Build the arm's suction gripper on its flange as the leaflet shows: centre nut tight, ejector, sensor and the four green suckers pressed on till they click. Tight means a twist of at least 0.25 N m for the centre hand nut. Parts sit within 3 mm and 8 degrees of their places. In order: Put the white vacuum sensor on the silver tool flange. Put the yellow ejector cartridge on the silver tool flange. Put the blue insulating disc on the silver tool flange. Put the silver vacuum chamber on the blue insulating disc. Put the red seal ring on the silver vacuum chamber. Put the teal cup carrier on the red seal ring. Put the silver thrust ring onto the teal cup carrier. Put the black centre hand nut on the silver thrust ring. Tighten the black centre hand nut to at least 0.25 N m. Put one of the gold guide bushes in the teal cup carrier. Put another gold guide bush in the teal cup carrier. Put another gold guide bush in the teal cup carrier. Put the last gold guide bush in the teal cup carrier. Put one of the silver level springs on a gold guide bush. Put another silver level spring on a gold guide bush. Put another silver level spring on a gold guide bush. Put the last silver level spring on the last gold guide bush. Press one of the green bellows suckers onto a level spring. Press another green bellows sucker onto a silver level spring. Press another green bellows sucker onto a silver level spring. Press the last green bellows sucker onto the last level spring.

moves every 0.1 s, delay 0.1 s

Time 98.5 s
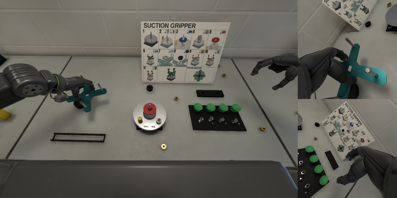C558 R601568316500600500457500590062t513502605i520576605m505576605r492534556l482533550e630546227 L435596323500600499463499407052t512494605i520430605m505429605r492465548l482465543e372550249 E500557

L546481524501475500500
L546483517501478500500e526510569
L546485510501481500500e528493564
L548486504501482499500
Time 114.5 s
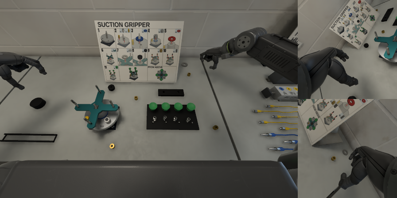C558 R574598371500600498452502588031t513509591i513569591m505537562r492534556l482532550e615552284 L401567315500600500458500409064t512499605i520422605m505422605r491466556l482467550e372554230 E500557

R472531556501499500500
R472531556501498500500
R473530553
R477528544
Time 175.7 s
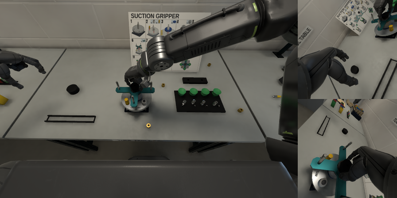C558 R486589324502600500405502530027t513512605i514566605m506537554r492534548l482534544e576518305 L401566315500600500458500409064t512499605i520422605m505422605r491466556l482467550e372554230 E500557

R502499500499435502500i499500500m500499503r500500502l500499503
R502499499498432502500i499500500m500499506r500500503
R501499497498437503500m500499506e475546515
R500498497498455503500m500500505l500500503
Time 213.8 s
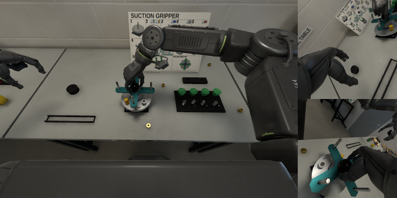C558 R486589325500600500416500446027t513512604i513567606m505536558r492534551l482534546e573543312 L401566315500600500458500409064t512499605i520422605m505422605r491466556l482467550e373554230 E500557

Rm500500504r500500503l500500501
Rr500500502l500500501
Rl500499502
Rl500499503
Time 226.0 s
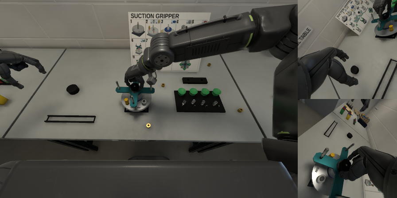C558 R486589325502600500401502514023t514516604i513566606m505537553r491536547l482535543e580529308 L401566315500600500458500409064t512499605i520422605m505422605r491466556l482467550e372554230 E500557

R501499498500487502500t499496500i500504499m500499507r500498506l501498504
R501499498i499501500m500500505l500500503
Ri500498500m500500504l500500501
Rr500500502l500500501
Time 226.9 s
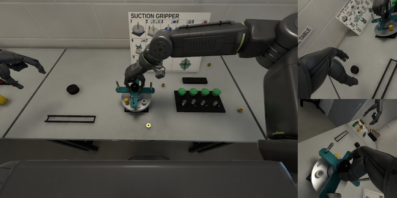C558 R486589324500600500400500497023t513515604i513565605m505536562r491534555l482533550e580532308 L401566315500600500458500409064t512499605i520422605m505422605r491466556l482467550e372554230 E500557

Rt500504500
hold
R501500499500502500500i501495499
R501500499500507500500t501515496i502481496m500500498r500500498l500500499
R501500499500512500500t502528491i504469490m500500497l500500498e499486497
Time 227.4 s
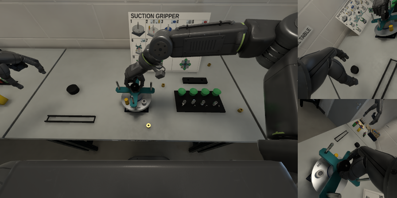C558 R486589324500600500400500498020t513518604i513564605m505536562r491534556l482533550e580532308 L401566315500600500458500409064t512499605i520422605m505422605r491466556l482467550e372554230 E500557

R501499499500515500500t503533487i504466487r500500497l501500498
R502499499500516500500t504533487i503466486m500500497l501500498
R502499499500517500500t505533487i501466486m500500497r500500498l501501498
R501499500501517500500t508533487r500500498
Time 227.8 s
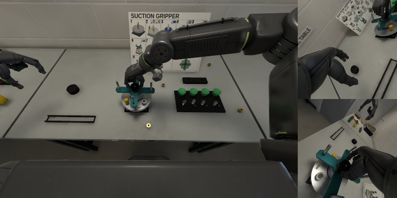C558 R486589324500600500401500514017t509519604i516562605m505536558r491534553l483533547e580526307 L401566315500600500458500409064t512499605i520422605m505422605r491466556l482467550e372554230 E500557

R502499500501518500500t510533486m500500497r500500498l500500498
R502499501500518500500e492480495
R502499501500518500500t513534486m500500498r500500498l500500498
R502499501500517500500
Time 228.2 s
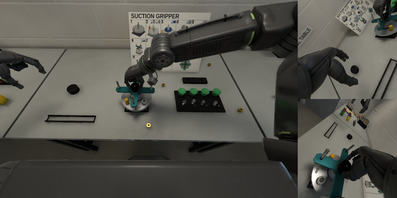C558 R486589324500600500405500532017t509520604i517562605m505536555r492534551l482533545e578520306 L401566315500600500458500409064t512499605i520422605m505422605r491466556l482467550e373554230 E500557

R502499502501513500500t510533486m500501498r500501498l500501498
R502499503501510500500
R503499503501508500500t511533486r500501498
R503499503500508500500
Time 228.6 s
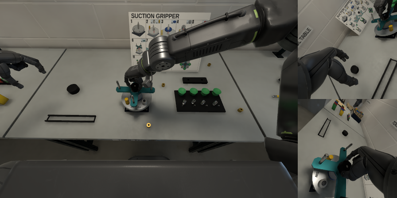C558 R486588324500600500410500544017t510520604i517561605m505537553r492534548l482534543e577518305 L401566315500600500458500409064t512499605i520422605m505422605r491466556l482467550e373554231 E500557

R503499503500508500500t512533485r500501499l500501499
R503499503500508500500
R503499503501507500500t513533485r500501499
R503499503501507500500
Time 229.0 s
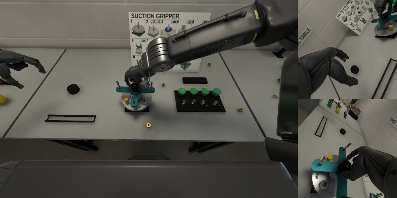C558 R486588324499600500414500550017t511520604i517561605m505537553r492535547l482535542e577517305 L401566315500600500458500409064t512499605i520422605m505422605r491466556l482467550e373554231 E500557

R503499503501507500500
R502500500500499500500
hold
hold
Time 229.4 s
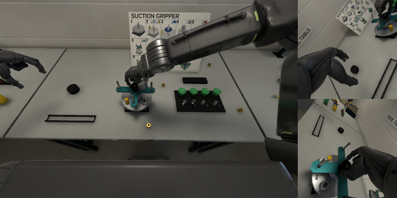C558 R486589324499600500415499552017t513520604i517561605m505537553r492536547l482535542e577517305 L401566315500600500458500409064t512499605i520422605m505422605r491466556l482467550e373554231 E500557

Rt511533485i501466485
hold
R501499499500500500500
hold
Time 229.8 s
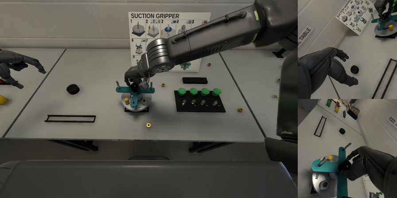C558 R486589324499600500413499550015t517522604i516561605m505537553r492536547l482535542e576517305 L401566315500600500458500409064t512499605i520422605m505422605r491466556l482467550e373554230 E500557

Rt501525489
Rt491509497i504472487
Rt491497503
Rt492496504
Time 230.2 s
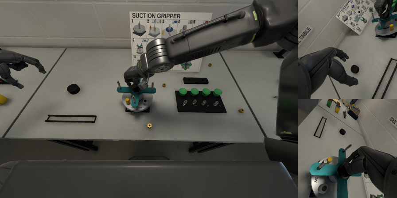C558 R485589323499600499413500550000t523550592i514554604m505537553r492536547l482535542e578517305 L402566315500600500458500409064t512499605i520422605m505422605r491466556l482467550e374554230 E500557

hold
hold
Rt495495503i504477489l500500501
Rt493486507i502487495m500500503r500500502l501499502
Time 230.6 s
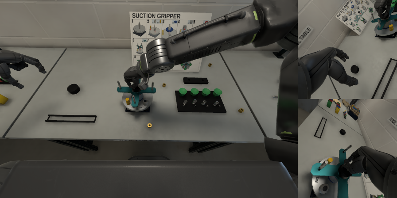C558 R485588323499600500413499550000t522550593i513554604m505537553r492536547l482535542e578517305 L402566315500600500458500409064t512499605i520422605m505422605r491466556l482467550e374554230 E500557

Rt492470511i500504501m500499506r500499503l500499503
Rt490461512i498514501m500498507r500499505l500499504
Rt489460512i498515501m500499506r500499504l500499503
Rt485453508i499513500m500500504
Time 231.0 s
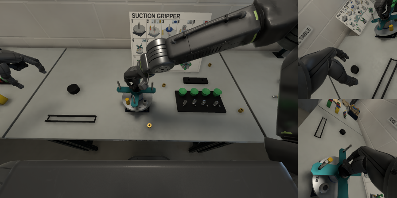C558 R485588323499600500413499550000t526542596i513562605m505536559r492535551l482534546e578517305 L402566315500600500458500409064t512499605i520422605m505422605r491466556l482467550e374554231 E500557

Rt482455503i500504500r500500502l500500501
Rt491479499m500501501l500500501
Rt499503500i500498500r500500502l500500501
Rt503512501r500499502l501499503
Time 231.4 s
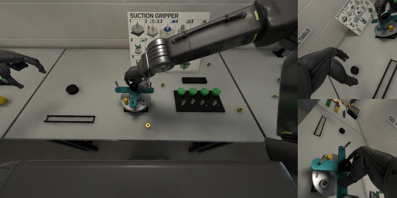C558 R486589323499600499414500550044t509497603i513570605m505536562r492534553l482533548e576517304 L401566315500600500458500409064t512499605i520422605m505422605r491466556l482467550e372554229 E500557

Rt503511501r500500502l500500501
Rr500500501l500500501
R502500500l500500501
hold
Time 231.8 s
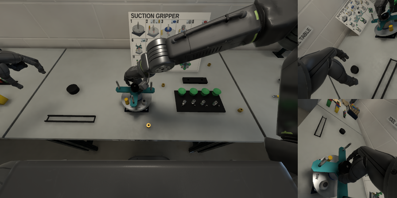C558 R486588324499600500414500550031t512509604i512569605m505537562r492534555l482533549e576517305 L401566315500600500458500409064t512499605i520422605m505422605r491466556l482467550e372554230 E500557

hold
hold
hold
hold
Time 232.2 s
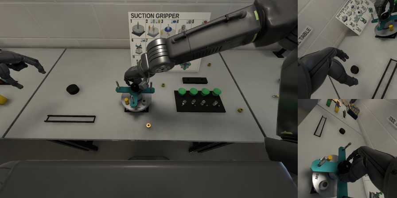C558 R486588323499600500414500550031t512510604i512569605m505537562r492534555l482533550e576517305 L401566315500600500458500409064t512499605i520422605m505422605r491466556l482467550e372554230 E500557

hold
R501498499
R501492499500501500500
R501485500
R501478500
R502475499500501500500
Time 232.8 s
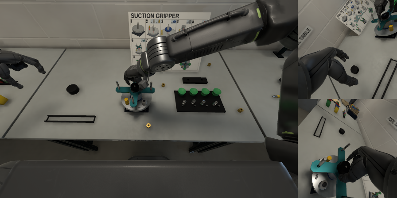C558 R486586324499600500414500551031t512510604i512569605m505537562r492534555l482533550e577516304 L401566315500600500458500409064t512499605i520422605m505422605r491466556l482467550e372554230 E500557

R502481499
R501489499
hold
R501498499
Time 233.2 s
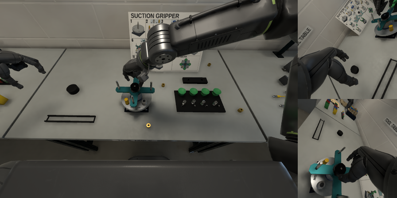C558 R486580324499600500414500552031t512510604i512569605m505537562r492534555l482533550e578514303 L401566315500600500458500409064t512499605i520422605m505422605r491466556l482467550e372554230 E500557

hold
hold
Ri500501501m500500501
Rt500496501i502506501m499501510
Rt500488501i504513501m499510528
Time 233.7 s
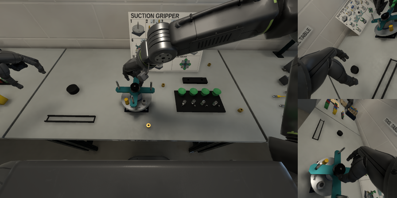C558 R486580324499600500414500552032t512509605i513571606m505536565r492534555l482533550e578513303 L401566315500600500458500409064t512499605i520422605m505422605r491466556l482467550e372554230 E500557

Rt500483499i505514499m499535539
Rt501484498i505513498m501546532
Ri504508498m501542515
Rm501524502
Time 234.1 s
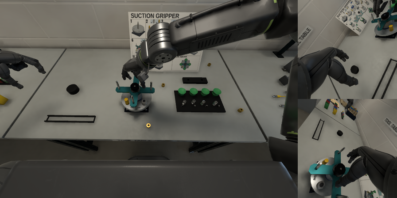C558 R486580324499600500414500552080t513490604i519587605m505579606r492534555l482533550e578513303 L401566315500600500458500409064t512499605i520422605m505422605r491466556l482467550e372554230 E500557

hold
Rm500504500
R501492499500498500500t500505501i500491501m500493500
R501479499500495500500t500511501i500485501m500487500
